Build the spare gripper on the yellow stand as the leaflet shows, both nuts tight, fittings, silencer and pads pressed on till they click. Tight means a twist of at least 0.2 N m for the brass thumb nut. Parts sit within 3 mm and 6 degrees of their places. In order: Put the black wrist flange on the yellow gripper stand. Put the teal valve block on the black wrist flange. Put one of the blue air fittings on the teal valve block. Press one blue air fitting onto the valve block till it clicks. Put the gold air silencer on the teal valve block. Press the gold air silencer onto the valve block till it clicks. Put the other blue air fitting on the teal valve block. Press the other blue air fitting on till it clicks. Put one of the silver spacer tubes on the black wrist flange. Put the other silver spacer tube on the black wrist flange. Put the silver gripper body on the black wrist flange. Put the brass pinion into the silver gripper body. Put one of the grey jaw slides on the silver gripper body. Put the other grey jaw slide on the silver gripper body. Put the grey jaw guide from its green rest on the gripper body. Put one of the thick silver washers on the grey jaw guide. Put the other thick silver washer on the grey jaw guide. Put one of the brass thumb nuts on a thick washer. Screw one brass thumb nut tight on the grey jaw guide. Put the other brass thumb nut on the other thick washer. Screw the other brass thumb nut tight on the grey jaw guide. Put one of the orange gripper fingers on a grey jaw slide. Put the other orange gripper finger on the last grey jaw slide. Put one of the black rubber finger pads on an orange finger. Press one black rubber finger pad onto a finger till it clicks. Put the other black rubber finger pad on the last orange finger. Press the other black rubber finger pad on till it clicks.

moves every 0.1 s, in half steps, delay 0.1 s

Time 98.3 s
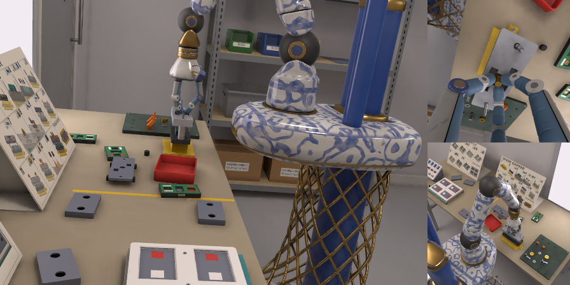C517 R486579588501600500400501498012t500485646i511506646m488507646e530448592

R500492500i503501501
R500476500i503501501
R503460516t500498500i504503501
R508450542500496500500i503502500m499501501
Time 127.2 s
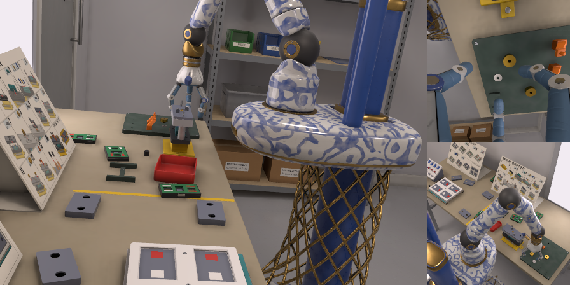C517 R487595638501600499414501551068t500450647i533519641m467519641e518461617

R503524519t500511492i490495494m509495494
R501508507t500512488i490495497m509495498
Rt500512489i495497500m505497500
Rt500511493i496497500m504498500
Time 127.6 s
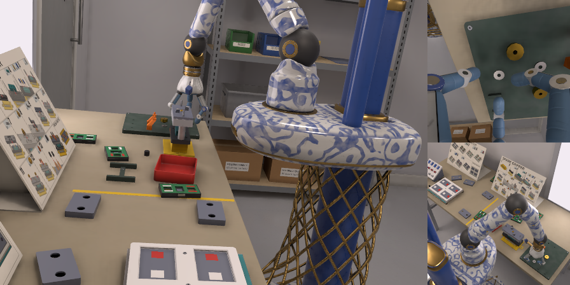C517 R488599641500600499414501551042t500464638i522513633m478513633e516463620

Rt500508497m502499500
Rt500506499
Rt500505500
Rt500497501i498499499m501499499
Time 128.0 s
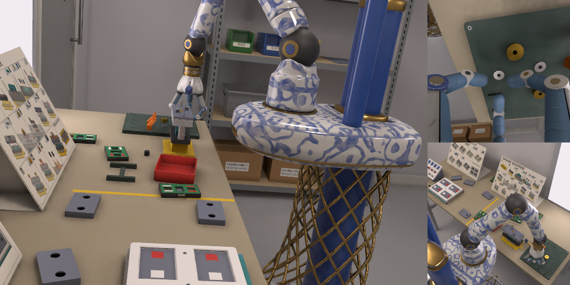C517 R488599641500600499414500551030t500475633i519511633m481511633e516463620

R500500500t500503500i499500500m500499500
hold
Ri501501500
hold
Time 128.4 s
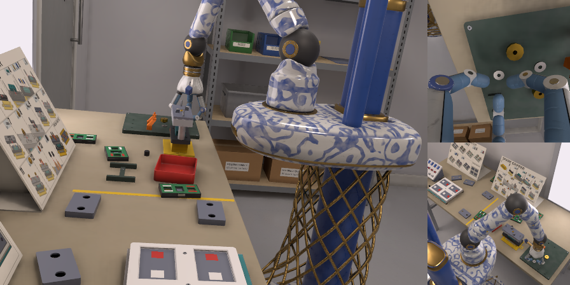C517 R488599641500600499414500551028t500478633i519511633m481510633e516463620

Rm500501500
R500504500
R500516500
R500526500
R501530499
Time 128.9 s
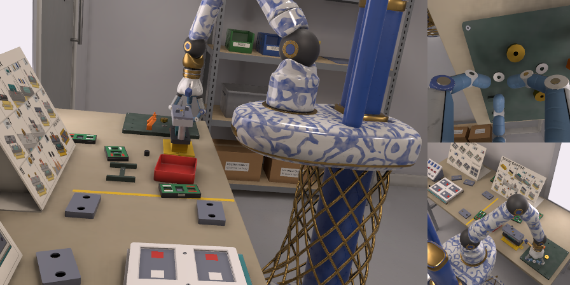C517 R488603641500600499414501551029t500478633i519511633m481511633e515466621

R501528499t500504500i497498500m503498500
R500520500t500505500i496497500m504497500
R500510500t500505500
R500504500t500504500i496498500m504497500
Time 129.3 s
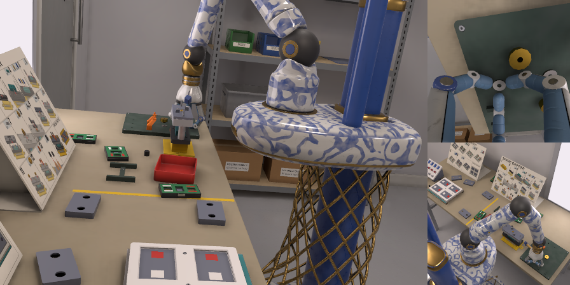C517 R488607641500600499414501551020t500483633i516509633m484509633e512469623

Rt500504500i496498500m504498500
Rt500504500i496498500m504498500
Rt500504500i496498500m505498500
Rt500500499i498499499m502499499
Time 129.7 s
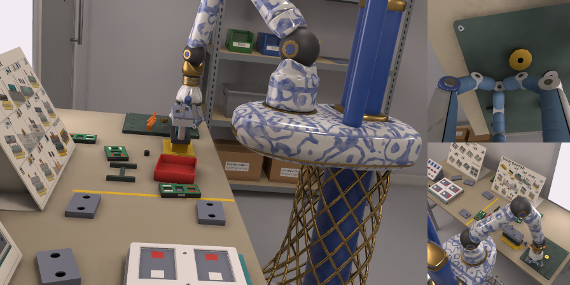C517 R488607641500600499414500551014t500486633i514508633m487507633e512469623

Rt500502498i496497497m504498497
R499496499t500502497i495497496m505497496
R500478500
R500452500
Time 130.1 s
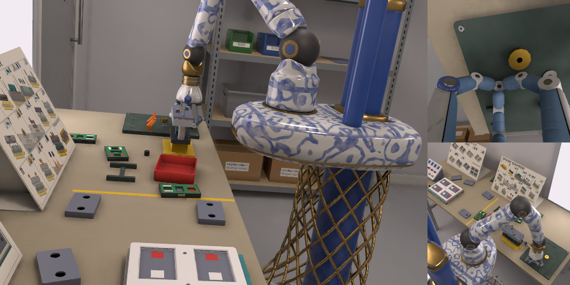C517 R488604641500600499414500551014t500485632i513507633m487507633e513467622

R500424500
R501404499
R500394494
R500398482
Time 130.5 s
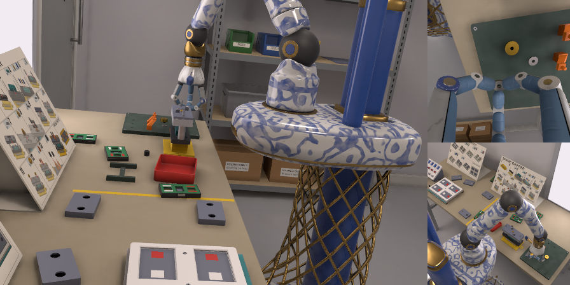C517 R488585641500600500414500551014t500485632i513507633m487507633e524455613

R495412456
R491432430
R490464410499498499500
R489492397
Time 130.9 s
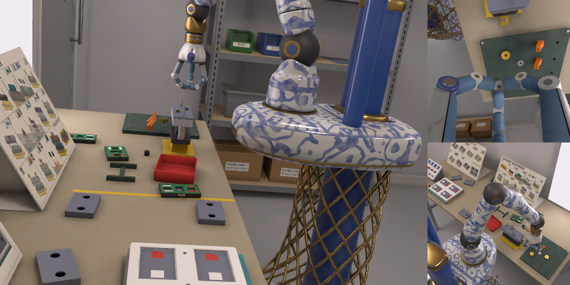C517 R486571627500600500413500550014t500485632i513507633m487507633e534447600

R488508393497498500500
R487512402497498500500
R491512427
R496510453
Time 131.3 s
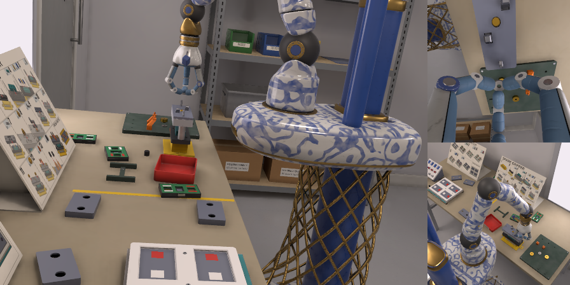C517 R484573605500600499413501549014t500485632i513507633m487507633e533446594

R497504479
R500500494
hold
hold
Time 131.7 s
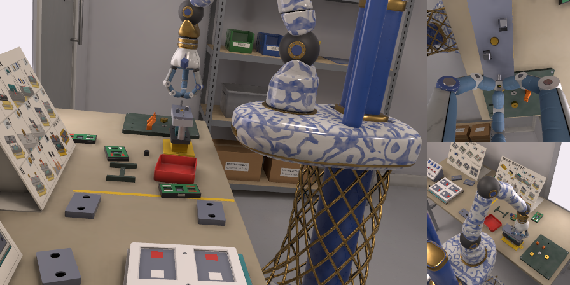C517 R484574603500600499413501549014t500485632i513507633m487507633e533446593

R499504501
R499510501500498500500
R499512501
R500510500
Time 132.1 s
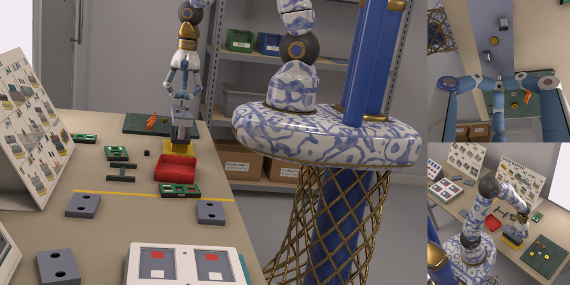C517 R484575604500600499413501549014t500485632i513507633m487507633e531447594

R500508500
R500506500
R500506500
hold
